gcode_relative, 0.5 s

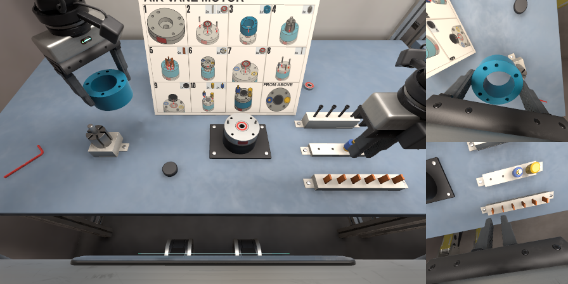R 286 -276 136, 0 -1 -100, 0 -100 1, 17. L 426 224 164, 0 1 -100, -82 58 0, 85. Base. Head 0 57. Camera 110 0 438, 54 0 -84, 0 -100 0

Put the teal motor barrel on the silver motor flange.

T2 G91 G1 X-13.7 Y-94.3 Z-1.0 A0.0 B0.0 C12.7 S74.6
